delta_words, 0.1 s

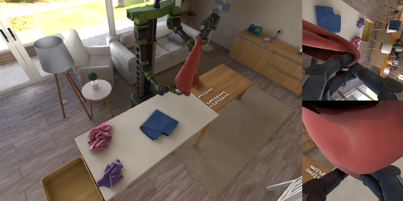R 402 1204 1204, 96 21 -18, -21 15 -97, 0, tips 0 -6 145, 12 5 147, -12 4 147. L 423 616 1265, -50 64 -58, -42 -77 -48, 0, tips 0 2 144, 12 -5 148, -12 3 144. Base. Camera 2140, 4 75 66, 100 -5 0

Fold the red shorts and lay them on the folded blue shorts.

R left 17 up 19 near 13 tipaway 3 cw 1t500533477i500472484m500474484 L right 13 down 14 away 11 tipright 1 open 1t500471479i500530482m500519488
